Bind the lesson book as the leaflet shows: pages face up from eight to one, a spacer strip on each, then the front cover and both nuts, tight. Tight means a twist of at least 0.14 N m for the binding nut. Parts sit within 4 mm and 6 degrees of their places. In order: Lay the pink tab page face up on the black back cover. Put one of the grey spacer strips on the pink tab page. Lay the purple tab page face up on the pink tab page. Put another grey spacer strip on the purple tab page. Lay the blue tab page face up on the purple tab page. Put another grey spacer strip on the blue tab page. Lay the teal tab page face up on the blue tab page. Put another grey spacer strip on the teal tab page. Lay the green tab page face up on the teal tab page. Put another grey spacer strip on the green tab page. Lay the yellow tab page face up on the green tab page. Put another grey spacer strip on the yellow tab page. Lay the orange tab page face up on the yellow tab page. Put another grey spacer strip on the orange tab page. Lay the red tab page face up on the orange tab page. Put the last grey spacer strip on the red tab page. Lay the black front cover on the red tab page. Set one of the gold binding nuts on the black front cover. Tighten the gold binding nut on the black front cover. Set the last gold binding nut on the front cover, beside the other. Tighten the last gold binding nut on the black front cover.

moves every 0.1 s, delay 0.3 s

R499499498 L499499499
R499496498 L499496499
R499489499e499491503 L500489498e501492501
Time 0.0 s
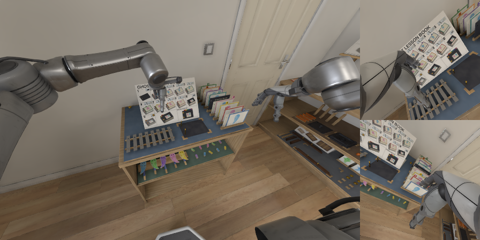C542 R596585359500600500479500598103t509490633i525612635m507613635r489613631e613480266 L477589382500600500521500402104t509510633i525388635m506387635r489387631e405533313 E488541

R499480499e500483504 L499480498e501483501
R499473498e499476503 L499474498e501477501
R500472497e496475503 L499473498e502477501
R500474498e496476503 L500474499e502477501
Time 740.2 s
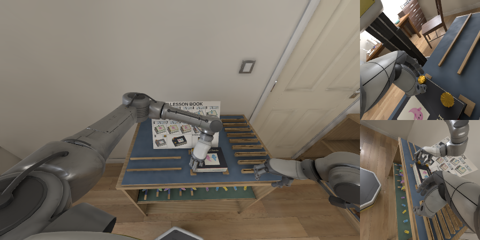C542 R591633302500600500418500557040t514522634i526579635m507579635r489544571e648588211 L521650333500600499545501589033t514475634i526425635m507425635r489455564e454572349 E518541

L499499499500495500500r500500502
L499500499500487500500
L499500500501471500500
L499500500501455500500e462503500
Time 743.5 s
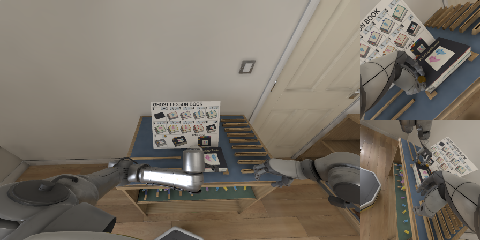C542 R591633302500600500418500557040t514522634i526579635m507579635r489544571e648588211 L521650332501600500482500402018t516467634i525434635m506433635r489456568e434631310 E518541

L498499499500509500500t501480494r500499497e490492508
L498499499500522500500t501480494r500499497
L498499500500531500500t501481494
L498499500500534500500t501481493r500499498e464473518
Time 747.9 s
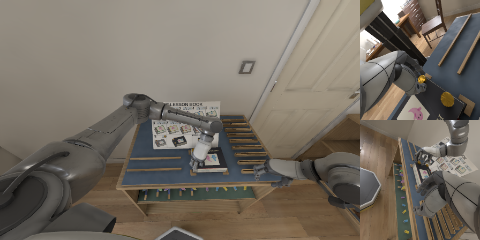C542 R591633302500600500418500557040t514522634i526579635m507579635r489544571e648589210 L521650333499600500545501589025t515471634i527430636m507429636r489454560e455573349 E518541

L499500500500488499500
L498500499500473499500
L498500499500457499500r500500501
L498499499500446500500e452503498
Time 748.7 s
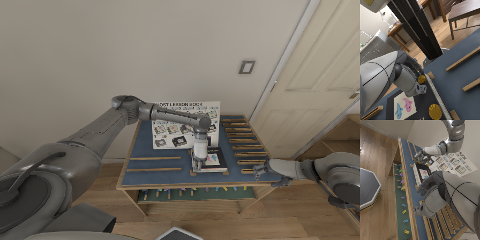C542 R591633302500600500418500557040t514522634i526579635m507579635r489544571e648589210 L521651333499600500491500600035t514475634i525424635m507424635r489456571e441575348 E518541

L499499498500445498500e454529478
L500498497500445498500
L499499497501443498500e470567461
L500499498502442498500
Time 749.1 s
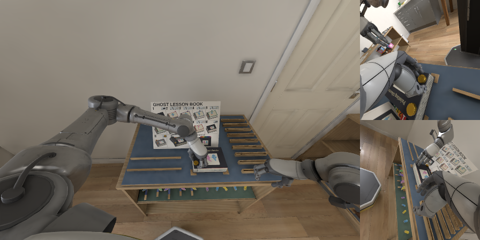C542 R591632302500600500418500557040t514522634i526579635m507579635r489544571e649588210 L520650333498600500421498561035t514475634i525424635m507424635r489456571e420574345 E518541

L500500498502441498500
L501500499502441499500
L500500499502441499500
L500499499502441500500e547549474
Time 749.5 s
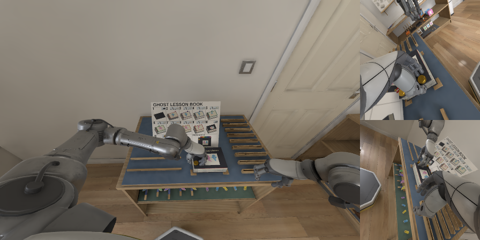C542 R591633302500600500418500557040t514522634i526579635m507579635r489544571e649588211 L521650332499600498401499486035t514475634i525424635m507424635r489456571e409597332 E518541

L500499499502442501500e557539479
L500499499502454501500t500498500i500503500m500504500
L500499498501475501500t501496500i500505500m500505500
L499499499i500505500m500505500
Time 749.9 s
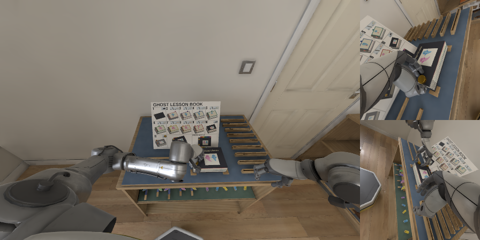C542 R591633302500600500418500557040t514522634i526579635m507579635r489544571e649589211 L521651332501600499443500418035t514475634i525424635m507424635r489456571e420622318 E518541

Lt500497501i500505500m500505500
Lt500497501i500505500m500505500
Lt501496500i500505500m500505500
Lt501494500i500505500m500503500
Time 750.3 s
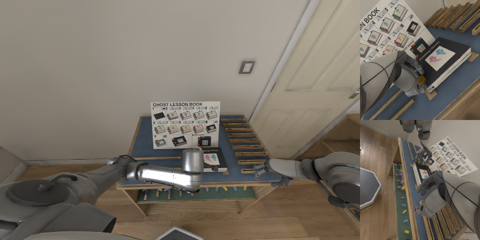C542 R591633302500600500418500557040t514522634i526579635m507579635r489544571e648589211 L521651332501600500482500402027t515472634i525428635m507429635r489456571e432630313 E518541

Lt501495499i500502500m500503499
Lt501487496i499505498m499506497r500500498
Lt502479493i498509496m499510495r500500497
Lt502478493i498510496m499511495r500500497
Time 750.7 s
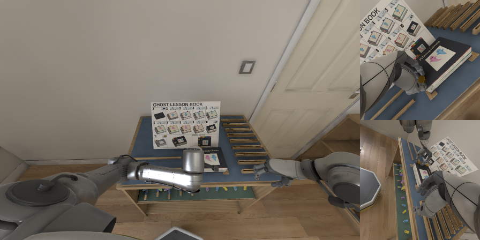C542 R591633302500600500418500557040t514522634i526579635m507579635r489544571e648589211 L521651332501600500482500402021t515469635i526432636m507433636r489456571e433629313 E518541

Lt502478493i498511496m500511495r500500497
Lt502479493r500500497
Lt502479493r500500497
Lt502478493r500499497
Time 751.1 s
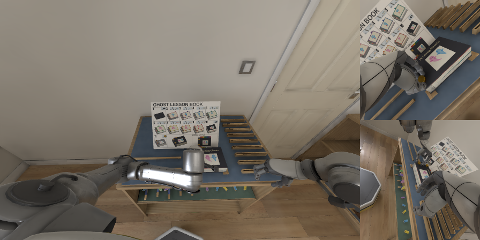C542 R591633302500600500418500557040t514522634i526579635m507579635r489544571e648589211 L521651332501600500482500402017t516467634i525434635m506434635r489456568e433629313 E518541

L499499499500507500500t502478493r500499497
L499499499500520500500t501478493r500499497e478484514
L499499500500531500500t501479493
L499499500500534499500t501479493i499510497r500499498
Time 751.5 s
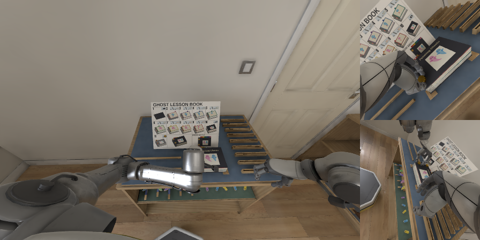C542 R591633302500600500418500557040t514522634i526579635m507579635r489544571e648589211 L521651332501600500482500402017t516467634i525434635m507434635r489456564e433629313 E518541

L499499500500535499500t501478493
L499498500500535499500t501478493r500499499
L499498500500535499500t501478493e472465519
L499499500499534499500t501478493
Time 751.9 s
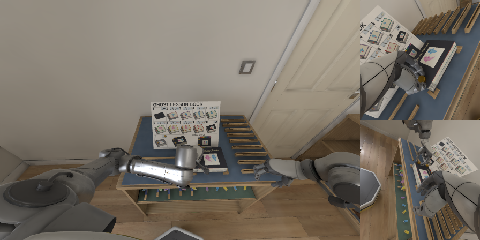C542 R591633302500600500418500557040t514522634i526579635m507579635r489544571e649589211 L521651332500600500448500415017t516467634i526434635m507434635r489455561e422622319 E518541

L499499500499534499500t501478493
L499499499499534499500t501478493
L499499499499535499500t501478493
L499499500499535499500t501478493
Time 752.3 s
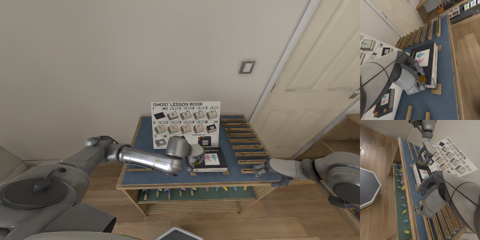C542 R591633302500600500418500557040t514522634i526579635m507579635r489544571e649588211 L521651332500600501414500449017t516467634i526434635m507434635r489454560e412608326 E518541

L499498500499534499500t501478493
L499498500499534500500t501478493
L499499499500534500500t501479493
L499499499500535500500t501479493
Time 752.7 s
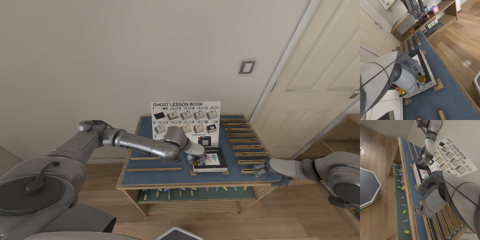C542 R591633302500600500418500557040t514522634i526579635m507579635r489544571e649588211 L521651332500600500401500490017t516467634i526434635m507434635r489454560e409592334 E518541

L499499500499535500500t501479493
L499499500499534501500t501479493
L499498499499534501500t501479493
L499498499500535500500t501479493m500510496
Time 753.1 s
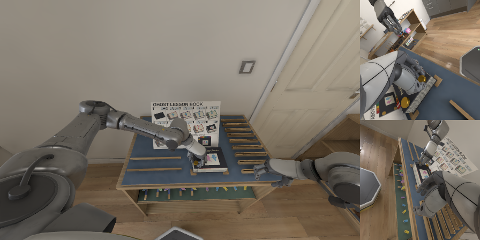C542 R591633302500600500418500557040t514522634i526579635m507579635r489544571e649588211 L521651333500600500407500537017t516467634i526434635m507434635r489454560e415575343 E518541

L499499499500536500500t501479493i497511496
L499499499500535501500t501479493
L499499499500530501500t501479493
L499499499500497500500t501479493
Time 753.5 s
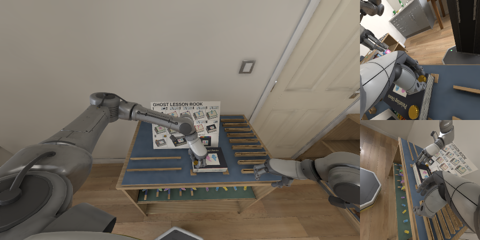C542 R591633302500600500418500557040t514522634i526579635m507579635r489544571e648588211 L520650333501600500440501580017t516467634i526434635m507434635r489454560e426571347 E518541

Lt501479493m499507497
L496499499t500479493i498513496
Lt500479493
Lt500479493
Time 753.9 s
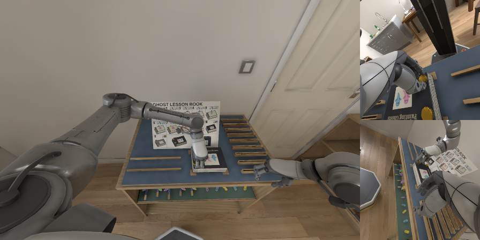C542 R591633302500600500418500557040t514522634i526579635m507579635r489544571e648588210 L520650333500600500466500594016t516467634i525432635m507437634r489454560e433572348 E518541

Lt501477492m500508497
L498499499500501500500t502470488i497518494m500511495
L499499499500503500500t502469487i497518493m500512495
L499499499500504500500t502468487i497519493
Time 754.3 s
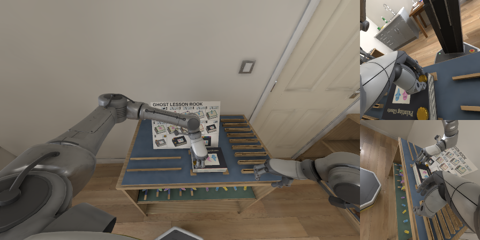C542 R591633302500600500418500557040t514522634i526579635m507579635r489544571e648588210 L521650333501600500459501591016t516467634i526433636m506436635r489454560e432572348 E518541

L498499499500504500500t502468487
L498499499500504500500t502468487
L498499499501504500500t502468487
L498499499501504500500t502468487
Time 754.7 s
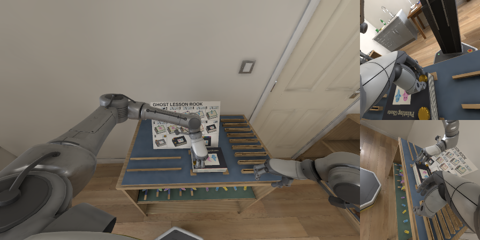C542 R591633302500600500418500557040t514522634i526579635m507579635r489544571e648588210 L521650333501600500463501593015t516466634i526433636m507437635r489454560e433573348 E518541

L498499499500505500500t502469487e507497501
Lt502469487i496520492
Lt502468487
Lt502469487
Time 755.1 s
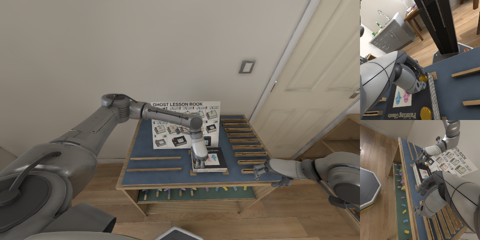C542 R591633302500600500418500557040t514522634i526579635m507579635r489544571e648588210 L521650333501600500469500595015t516466634i527433636m507437635r489454560e434573348 E518541

Lt502468487
Lt502468487
L497499499501502500500t501468487
L497499499501504500500t501468487
L498499499500505501500t501468487m499510495
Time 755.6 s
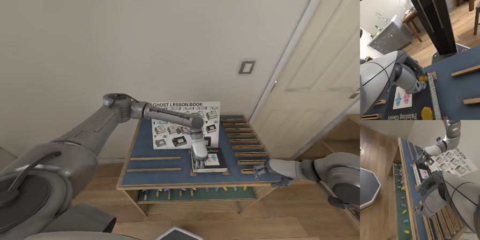C542 R591633302500600500418500557040t514522634i526579635m507579635r489544571e648589210 L521651333501600500472501596015t516466634i526433636m507438634r489454560e435572349 E518541

L498499499500505501500t501468487m499510496
L498499499500505500500t501468487
L497499499500505500500t501468487m500509496
L497499500500505500500t501468487
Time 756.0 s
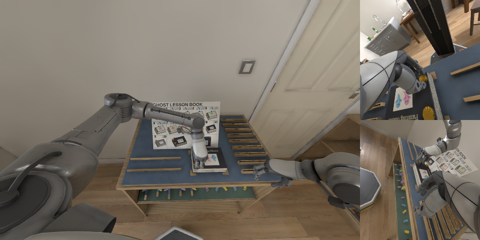C542 R591633302500600500418500557040t514522634i526579635m507579635r489544571e648589210 L521651333501600500477500597015t516466634i526432636m506438634r489454560e437572349 E518541

L498499500501505500500t501468487
L497499499501504500500t501469487
Lt501469487i496521492
L497500500500502500500t501469487
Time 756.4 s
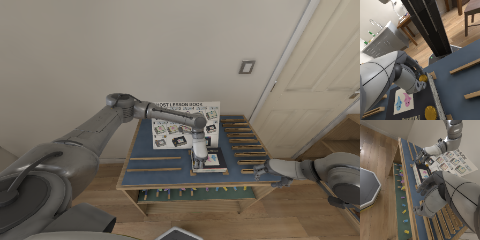C542 R591633302500600500418500557040t514522634i526579635m507579635r489544571e648589210 L521651333501600499483501599014t516466634i526432636m507438635r489454560e438573349 E518541

L497499500500502500500t501469487m500508496
L497499499500502501500t501469487
L497500499501502501500t500469487
L497500499501503500500t500469487
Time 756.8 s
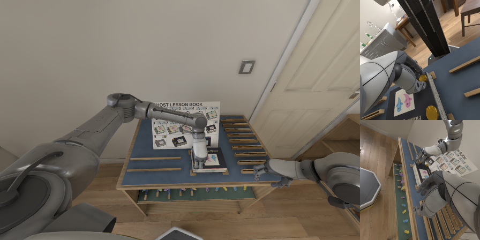C542 R591633302500600500418500557040t514522634i526579635m507579635r489544571e648589210 L521651333501600500486500599015t516466634i524432636m507438635r489454560e439573349 E518541

L497499500500505500500t500469487
Lt500469487
L497500500500503500500t500469487
L496500499501502500500t500469487i498522491
